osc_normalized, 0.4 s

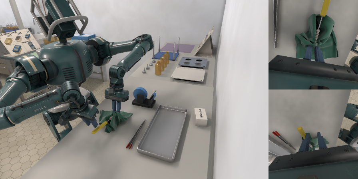R 394 -156 957, -9 32 -94, -97 -26 0, 27. L 390 -2 923, 6 -21 -98, -97 -26 0, 11. Base. Camera 933 -485 1440, -57 67 -48, 77 63 -5

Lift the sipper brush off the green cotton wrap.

[0.106, 0.019, 0.015, 0.116, 0.025, 0.002, 0.46, 0.000, 0.000, 0.000, 0.000, 0.000, 0.000, 0.98, 0.000, 0.000, 0.000]
